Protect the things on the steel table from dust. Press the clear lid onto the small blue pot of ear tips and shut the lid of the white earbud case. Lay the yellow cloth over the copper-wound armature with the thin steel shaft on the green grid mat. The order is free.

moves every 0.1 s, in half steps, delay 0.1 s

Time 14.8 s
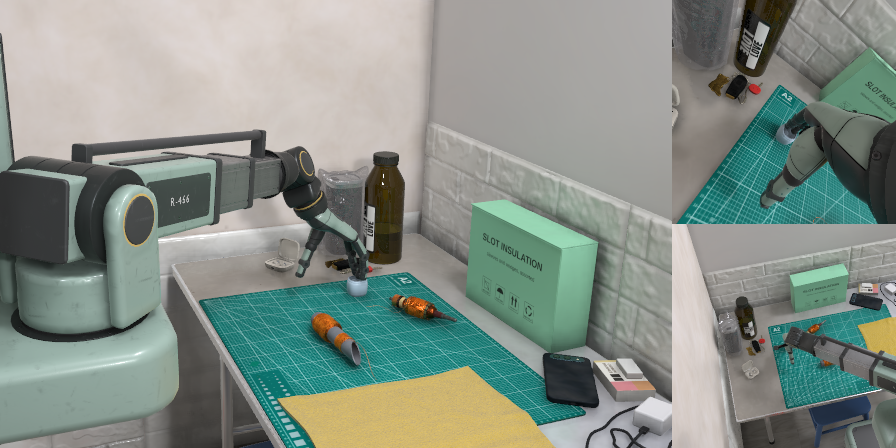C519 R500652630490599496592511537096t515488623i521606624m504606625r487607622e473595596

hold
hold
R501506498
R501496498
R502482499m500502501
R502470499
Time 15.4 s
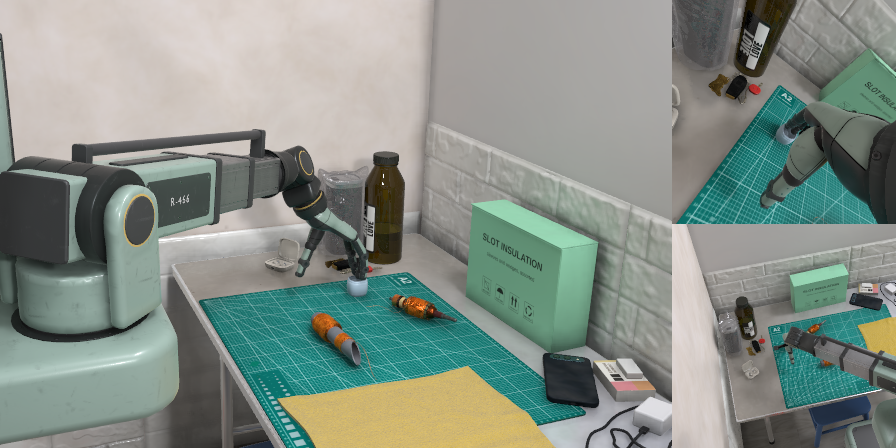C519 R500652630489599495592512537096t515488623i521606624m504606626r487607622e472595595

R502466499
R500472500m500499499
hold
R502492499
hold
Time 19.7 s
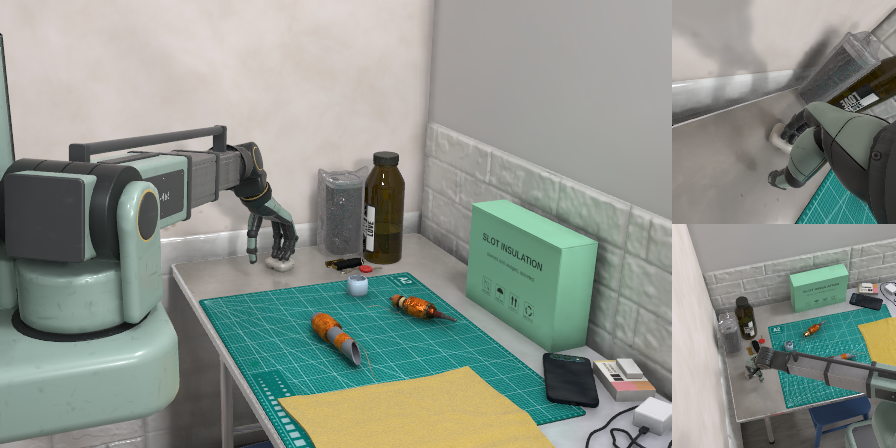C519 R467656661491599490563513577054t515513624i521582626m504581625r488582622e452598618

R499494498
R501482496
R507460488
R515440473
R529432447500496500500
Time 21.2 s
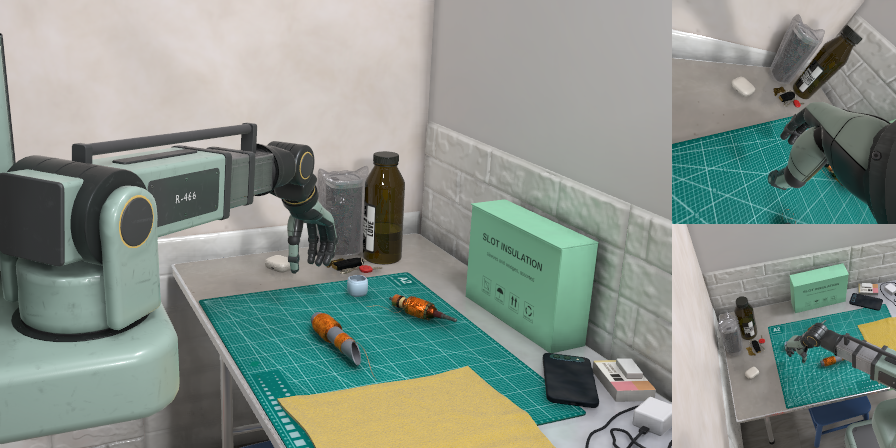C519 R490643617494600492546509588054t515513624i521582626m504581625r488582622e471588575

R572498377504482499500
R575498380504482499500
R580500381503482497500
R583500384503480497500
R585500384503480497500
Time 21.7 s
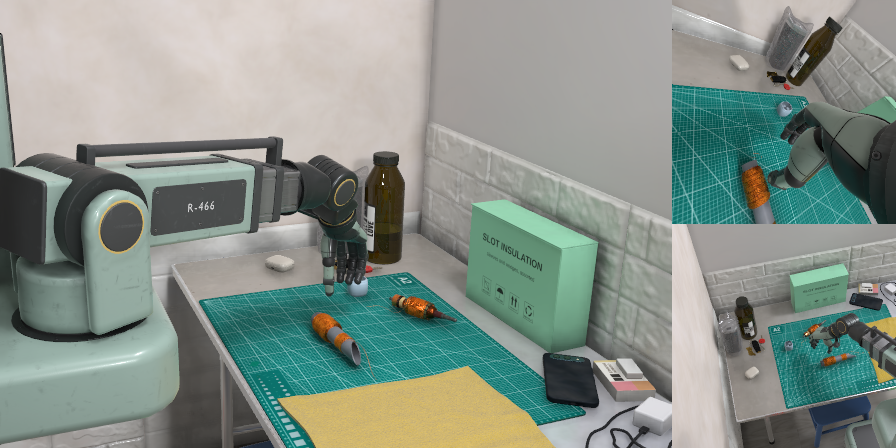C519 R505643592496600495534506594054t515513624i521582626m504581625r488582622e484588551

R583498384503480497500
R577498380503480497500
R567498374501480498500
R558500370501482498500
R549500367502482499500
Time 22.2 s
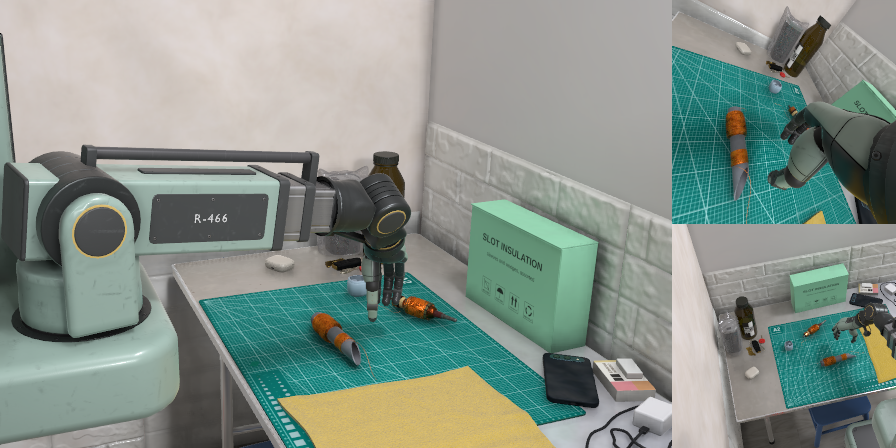C519 R521643568499600498520502598054t515512624i521582626m504581625r488582622e498588531

R543504368502482499500
R539512377502484499500
R535522393501488498500
R532534413499492498500
R527540431500494500500
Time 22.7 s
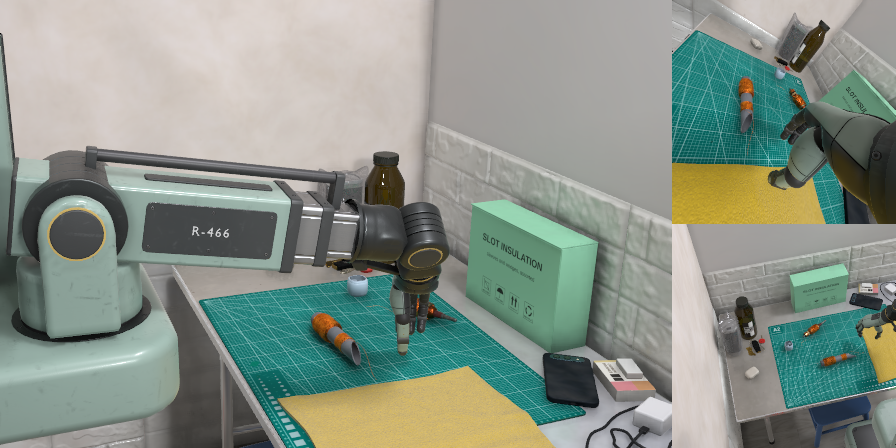C519 R530645544500600501509499600054t515512624i521582626m504581625r488582622e507590510

R522538451498496501500
R516530467
R510518483
hold
hold
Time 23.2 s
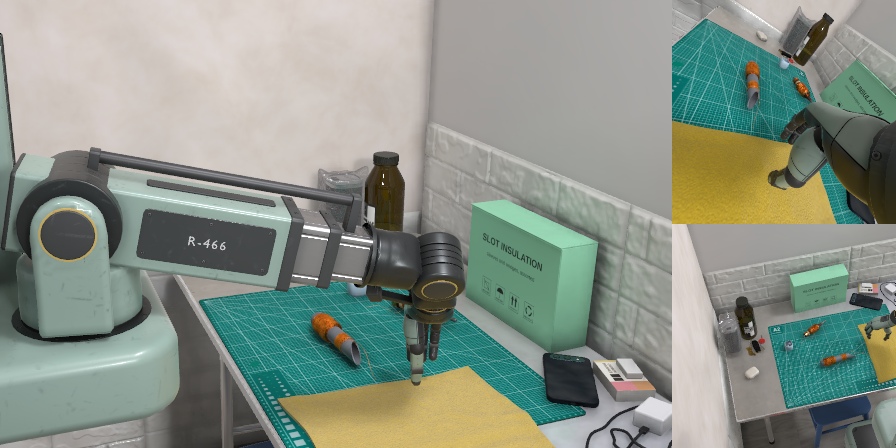C519 R534652535500600500507500600054t515512624i521582626m504581625r488582622e512596502

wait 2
R500506500
R500514500
R500528500
R500538500
R502538499
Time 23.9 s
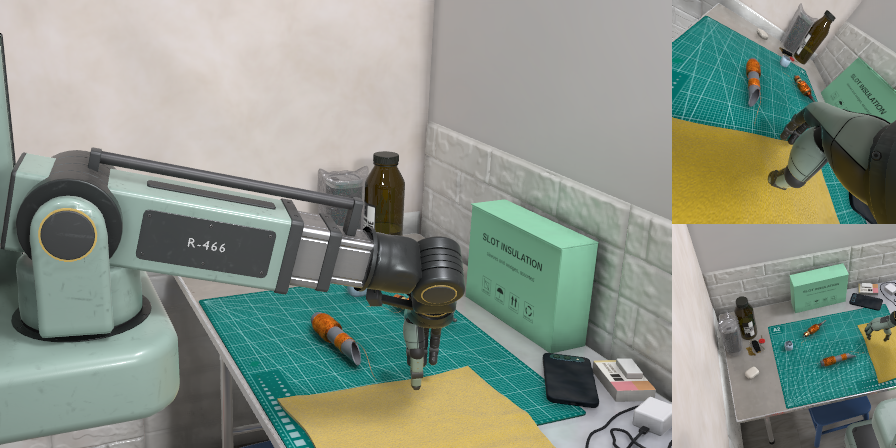C519 R534654535500600500507500600054t515512624i521582626m504581625r488582622e512597502

R502532499
R502524499
R500520500
hold
hold
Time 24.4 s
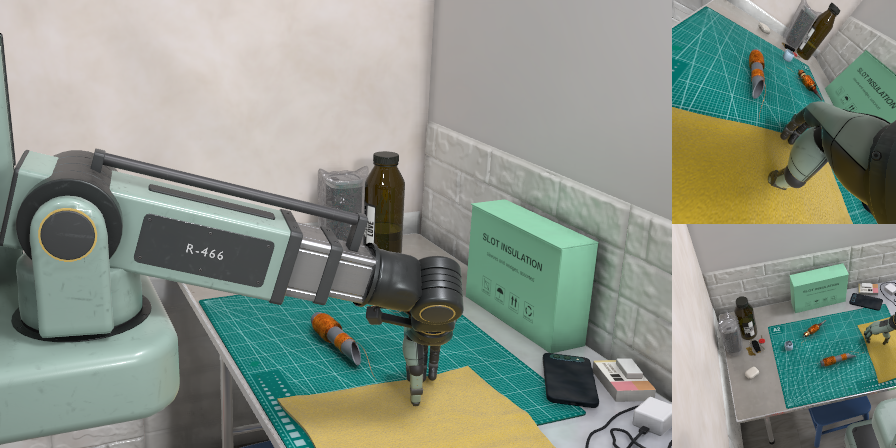C519 R534661535500600500507500600054t515512624i521582626m504581625r488582622e512603502

hold
Rt500503500i500498499m500499500r500498500
Rt500506500i500495499m500495500r500495500
Ri500495500
Rt500505500i500496500m500495500r500495500
Rt500504500i500496500m500495500r500495500
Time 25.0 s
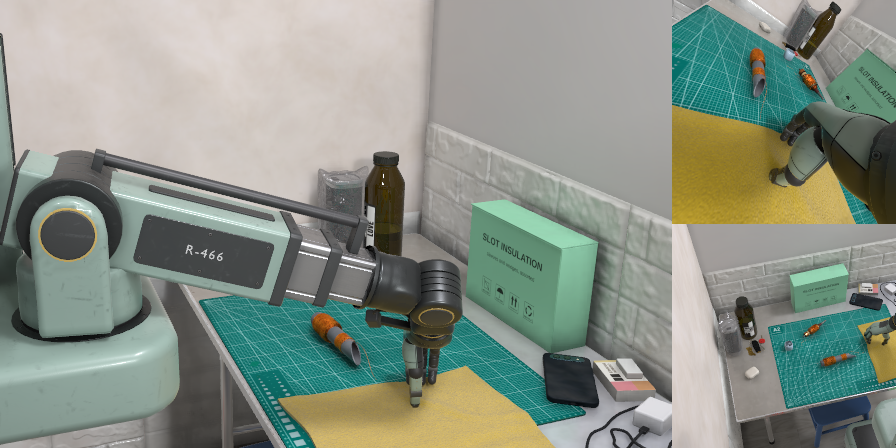C519 R534661535500600500507500600046t515517624i521578625m504577625r488578622e512603502

Rt500504500i500495500m500495500r500494500
Rt500504500m500495500r500494500
Rt500504500i500496500m500495500r500494500
Rt500504500i500495500m500495500r500494500
Rt500504500m500495500r500494500
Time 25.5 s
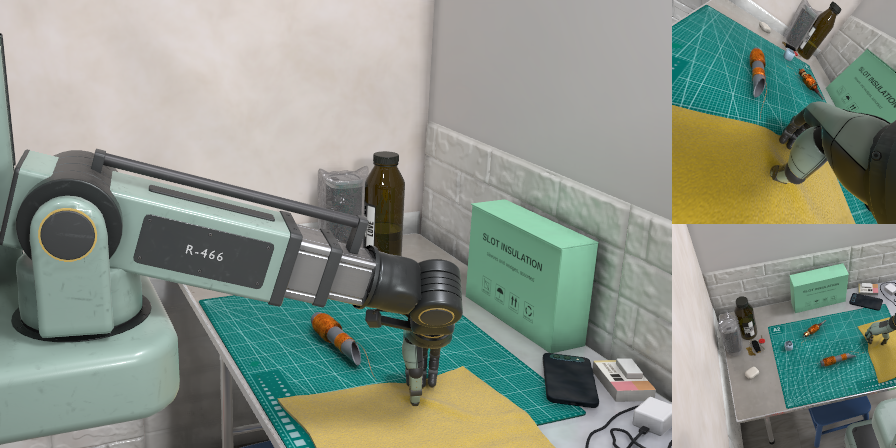C519 R534661535500600500507500600035t515521624i521572625m504570625r488569622e512603502

Rt500505500i500496500m500495500r500494500
Rt500505500i500495500m500495500r500494500
Rt500505500m500495500r500494500
Rt500505500i500495500m500495500r500494500
Rt500506500i500495500m500495500r500494500
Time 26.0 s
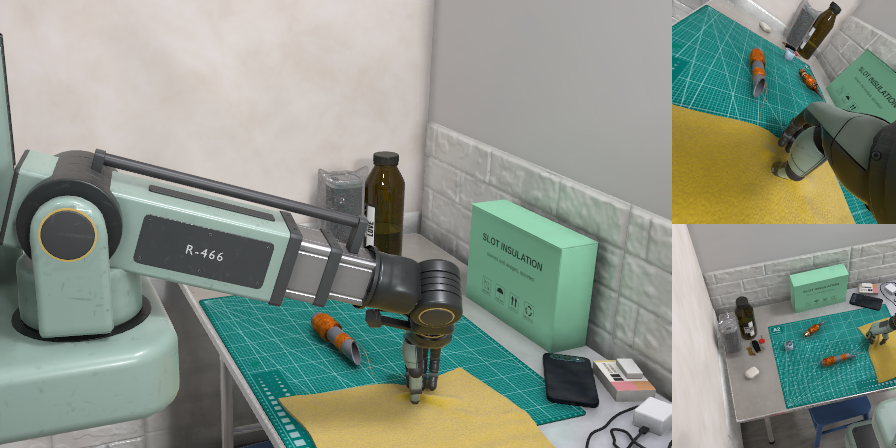C519 R534661535500600500507500600023t515526625i521566625m504563625r488559622e512603502

Rt500506500i500495500m500495500r500494499
Rt500506500i500495500m500495500r500494499
Rt500507500i500494500m500495500r500494500
Rt500507500i500494500m500494500
Rt500508500i500494500m500494500r500496500
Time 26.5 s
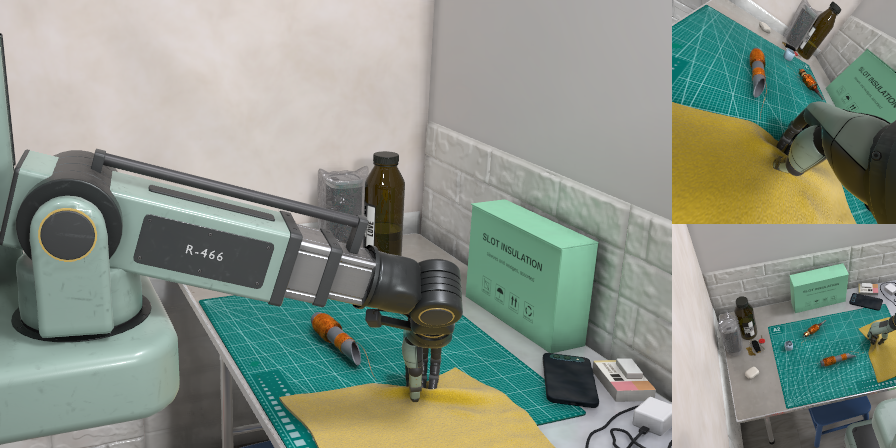C519 R534661535500600500507500600009t515533625i521559626m504556626r488550622e512603502

Rt500508499i500493499m500494499
Rt500510499i500492499m500493499
Rt501506499i500492499m500493499
Rt501506498i500492498m500498499
Rt502517495i499491497m501494497
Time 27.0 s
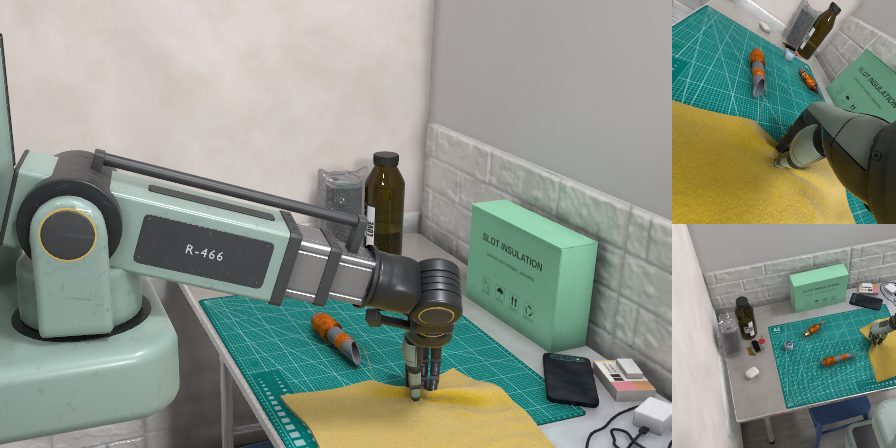C519 R534661535500600500507500600002t514535627i521553626m503552627r488547622e512603502

Rt504535486i498483493m501489494
Rt507549475i497475487m502485492
Rt507551471i496474486m502483491
Rt506551471
Rt507550471i495472485
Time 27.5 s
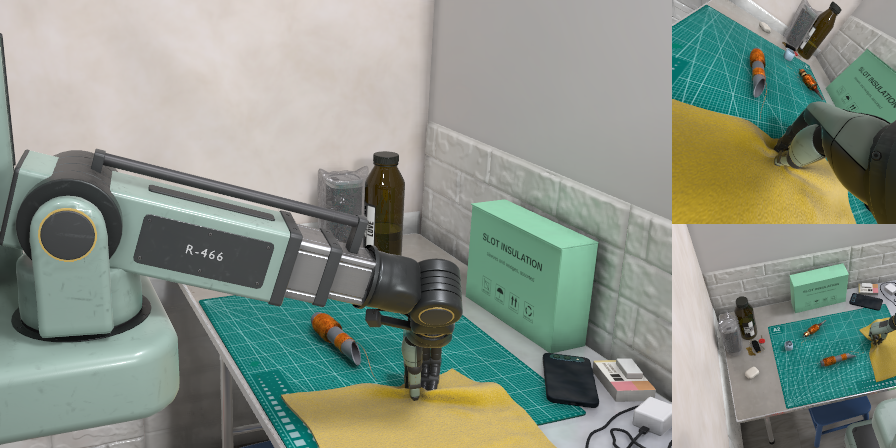C519 R534661535500600500507500600000t515538626i522552626m502551626r488547622e512603502

hold
Rm503483491
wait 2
R502494499
R502482501
R505462503
R507442504
R515424508
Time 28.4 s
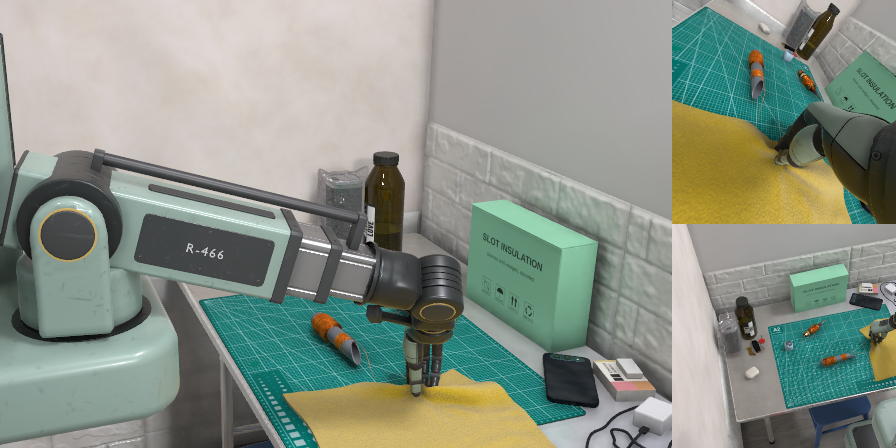C519 R534659535500600500507500600000t515539626i522553626m503552627r488547622e512601502

R526414514
R539410521
R551412528
R559416534m502482490
R564420537
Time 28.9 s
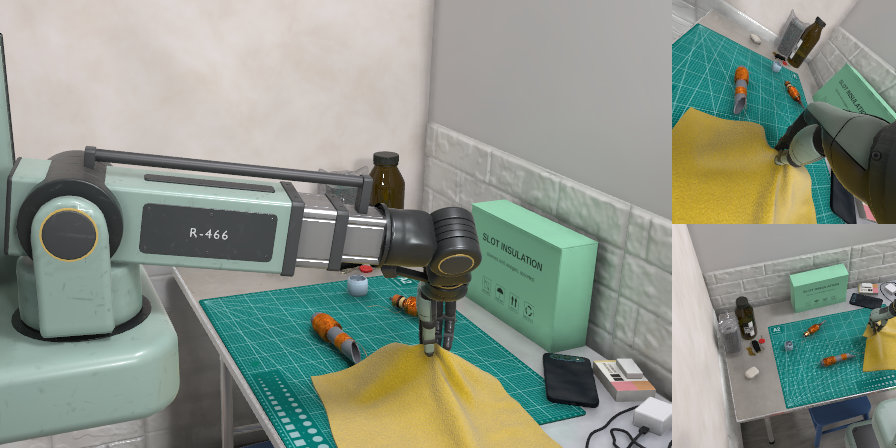C519 R539642538500600500507500600000t515539626i522553626m503552627r488547622e517588505

R561428535
R556436530
R541452522
R529466515
R515482508
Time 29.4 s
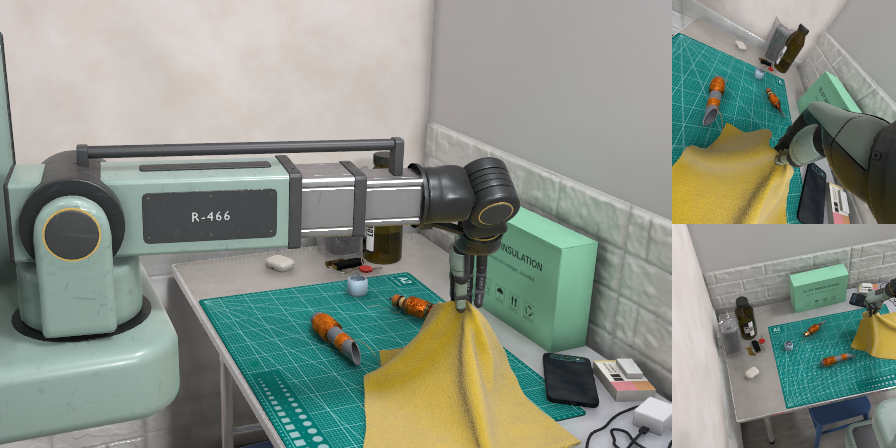C519 R551628545500600500507500600000t515539626i522553626m504552627r488547622e529577511

hold
hold
hold
hold
hold
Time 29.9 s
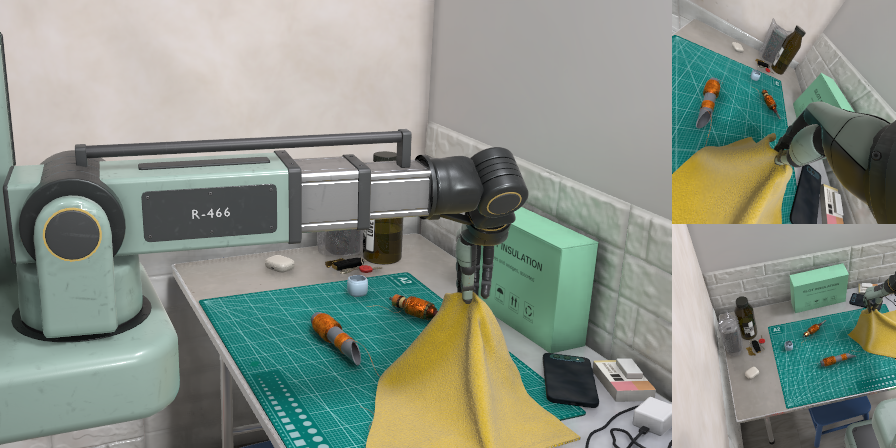C519 R553626546500600500507500600000t515539626i522553626m504552627r488547622e531575512

hold
hold
hold
hold
hold
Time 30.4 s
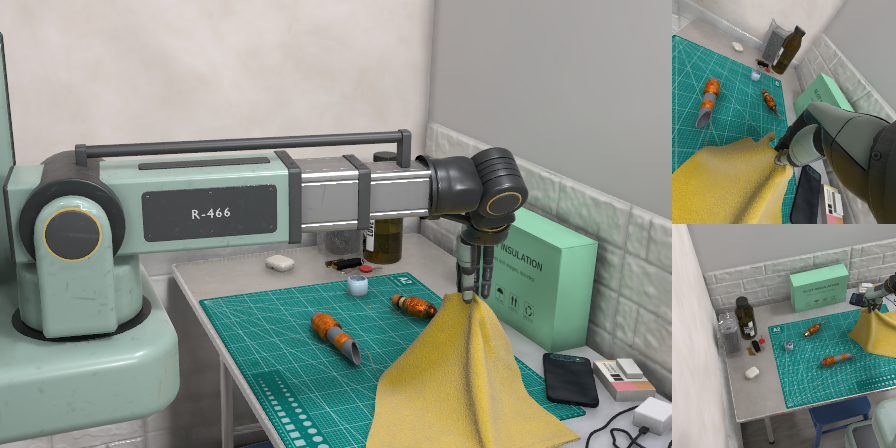C519 R553626546500600500507500600000t515539626i522553626m504552627r488547622e531575512

hold
hold
hold
hold
hold
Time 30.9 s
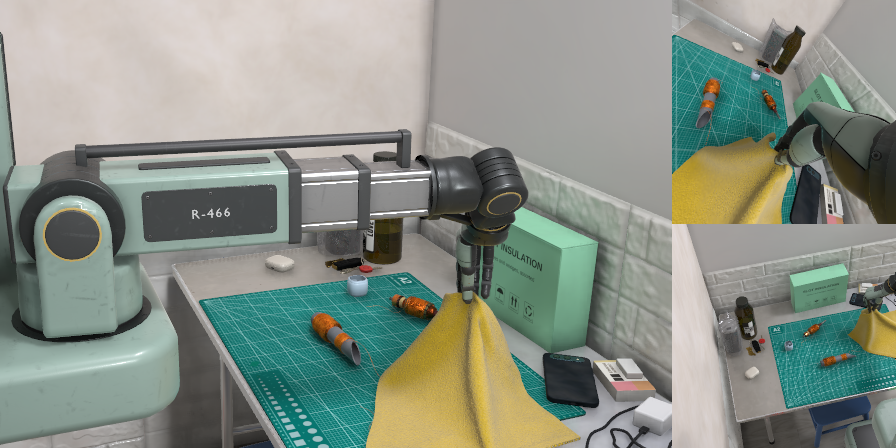C519 R553626546500600500507500600000t515539626i522553626m504552627r488547622e531575512

R501498510
R498500523
R495500549
R493502572
R489502596
R489504611
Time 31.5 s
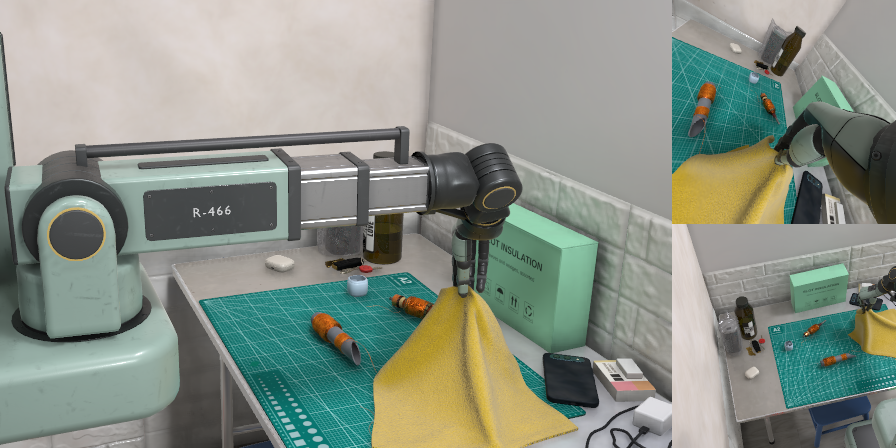C519 R552626554500600500507500600000t515539626i522553626m504552627r488547622e530576517

R486504618
R487504620
R487506620
R487506620
R487508620
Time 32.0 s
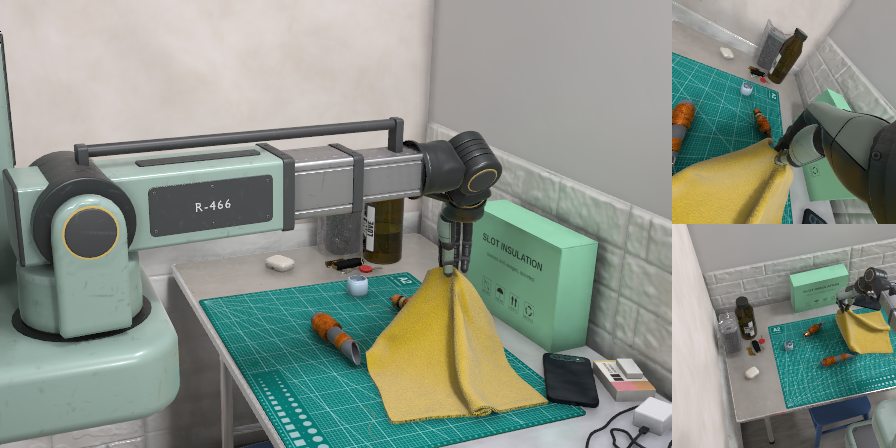C519 R549627578500600499507501600000t515539626i522553626m504552627r488547622e529576536

R484510618
R484512618
R484514618
R484514618
R484516616
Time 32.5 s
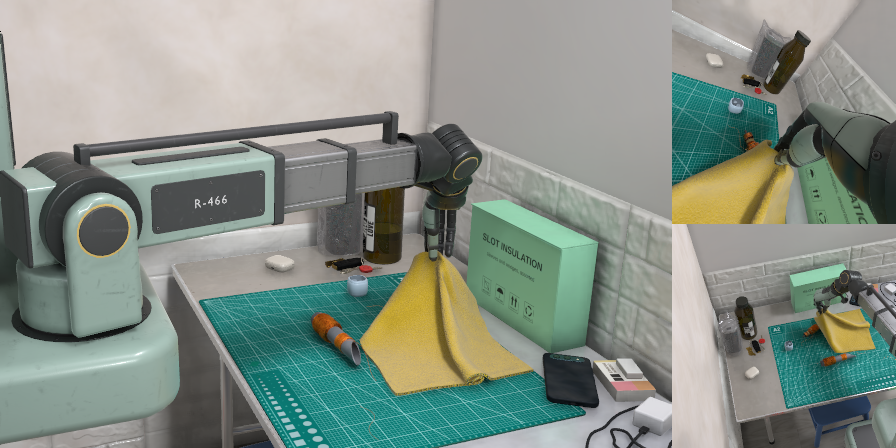C519 R546630602500600499507501600000t515539626i522553626m504552627r488547622e528578557

R483520614
R485528612
R485540599
R488550586
R491560573
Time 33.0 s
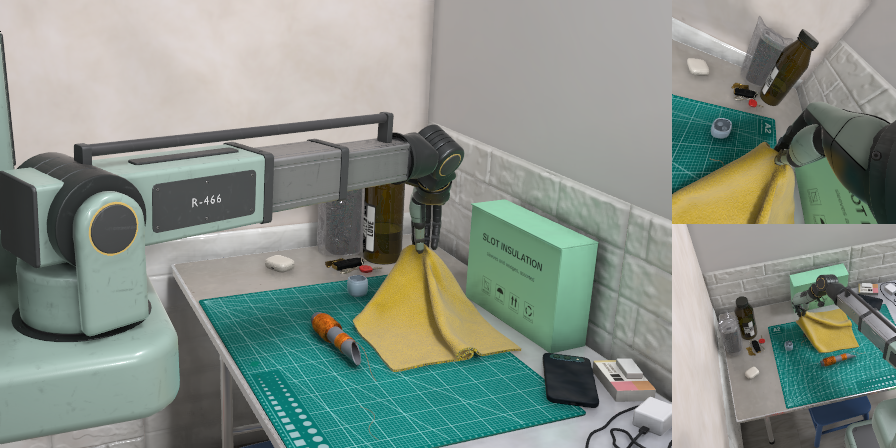C519 R542636625500600499507501600000t515539626i522553626m504552627r488547622e526583578

R494566562
R495566549
R495562536
R497558526
R497556521
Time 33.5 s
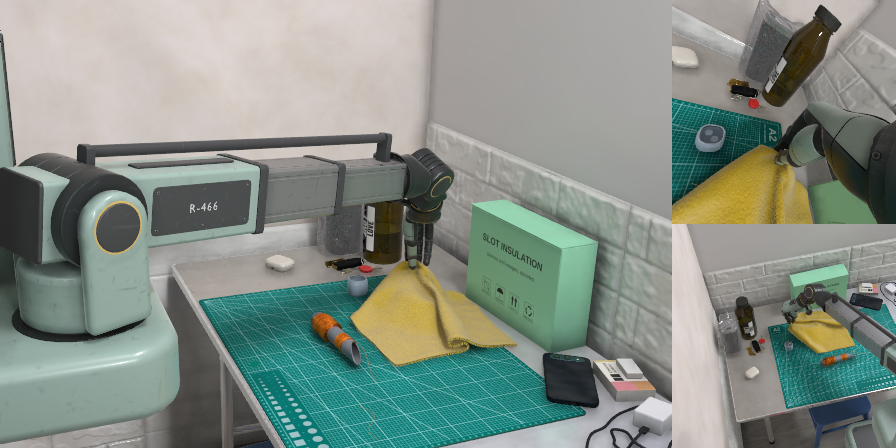C519 R541649636500600500507500600000t515539626i522553626m504552627r488547622e526594589

R498548515
R499538511
R501524504
hold
R502502499
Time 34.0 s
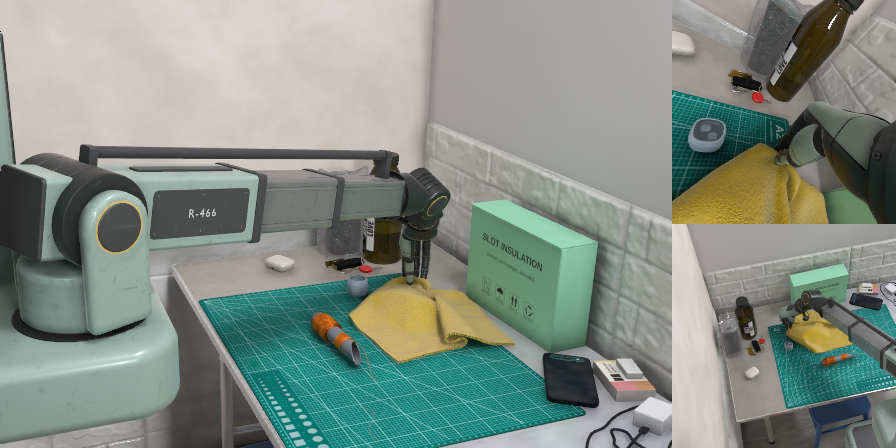C519 R540658639500600500507500600000t515539626i522553626m504552627r488547622e526602593

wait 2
Rt506547474i496473486m502484491r500501501
R500496500t503524490i498492497m500501498r498515503
Rt500485501i499523502m500528501r498533503
R500494500t501461499i499539499m501539499r499542499
Rt501456498i499539497m502533498r501528498
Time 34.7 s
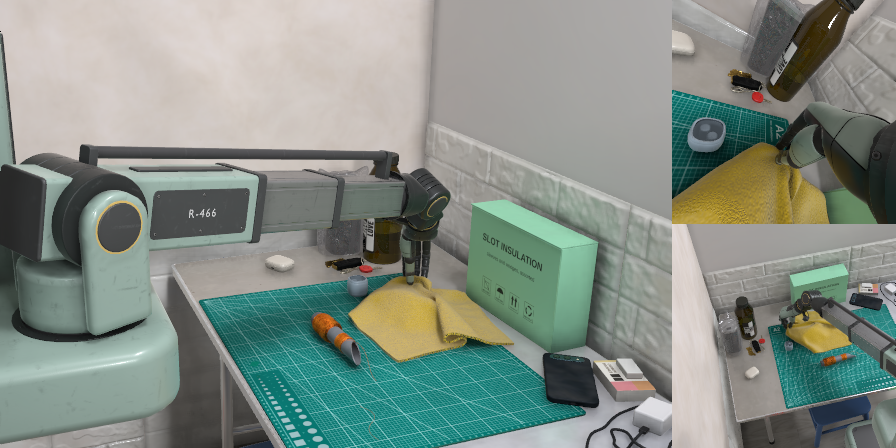C519 R540658639500600500507500600013t515537626i521563628m503567628r485570625e526602593

R502494499t500469497i500524496m501518497r502513498
R501494498t500489498i500508499m501507499r501507498
R501492498t501498500i500501500
R499486498t500501500
R500474500i500499500
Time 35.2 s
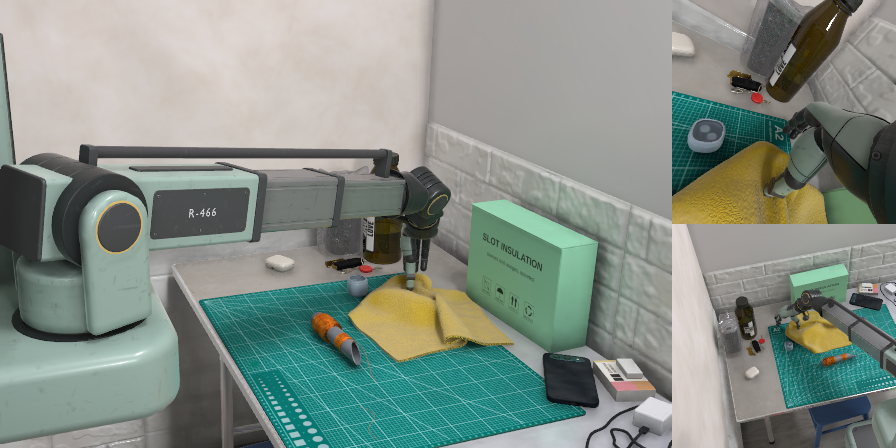C519 R540657639500600500507500600081t516498624i521595625m504594626r487594621e526602593

R500452500
R500428500
R499406496
R497392495
R492384486
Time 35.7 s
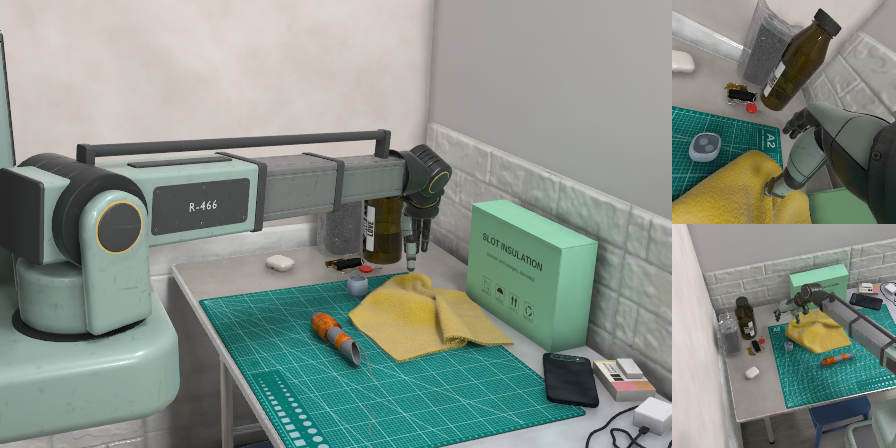C519 R540645639500600500507500600080t515499624i521594625m504594626r487594621e525593592

R486380479
R482388472
R480402472
R484428478
R487450483
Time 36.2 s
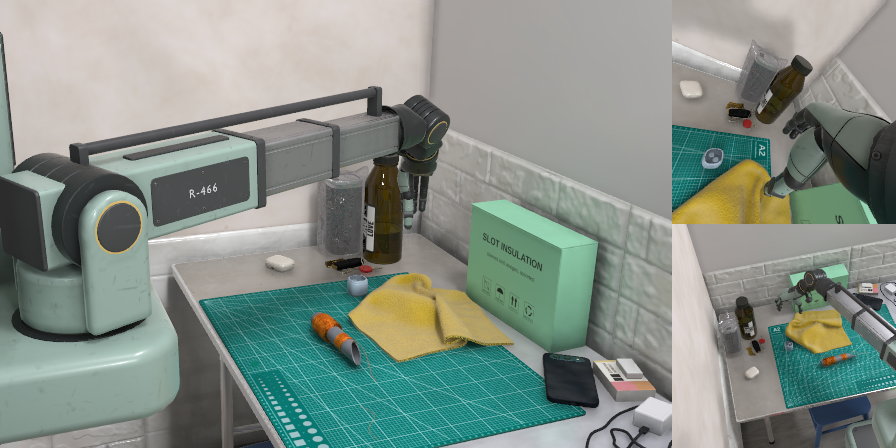C519 R537622634500600500507500600080t515499624i521594625m504594626r487594621e522574588

R493472489
R498486494
hold
hold
hold
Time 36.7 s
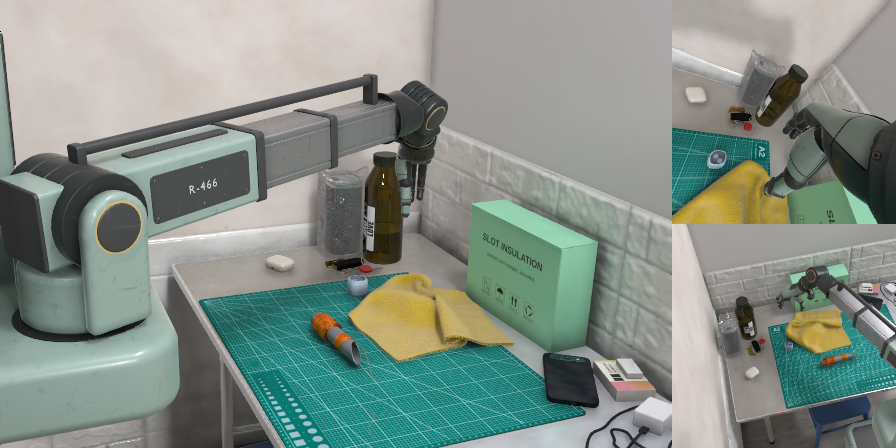C519 R536618633500600500507500600080t515499624i521594625m504594626r487594621e521568586

hold
hold
hold
hold
hold
